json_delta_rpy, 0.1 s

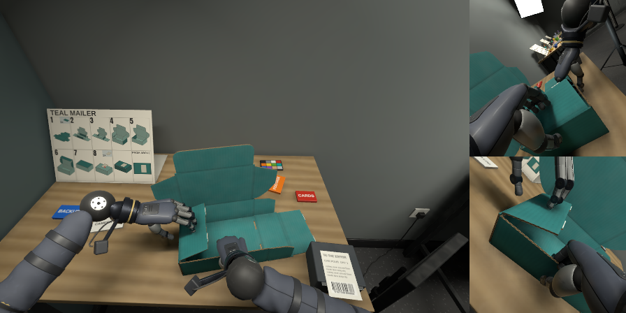R 410 35 894, 6 2 -100, 96 28 7, 0, tips 14 40 124, 21 51 125, 2 50 124, -13 49 121, -29 48 109. L 461 165 967, 7 -38 -92, -18 90 -39, 55, tips 15 -12 124, 21 -82 125, 4 -83 125, -12 -82 122, -28 -84 109. Base. Camera 135 3 1523, 77 2 -64, 3 -100 0

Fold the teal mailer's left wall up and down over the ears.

{"left": {"position": {"x": -0.1, "y": -1.4, "z": -3.8}, "grip": 0.58, "middle": {"middle_x": -0.2, "middle_y": 1.0, "middle_z": -0.2}}}
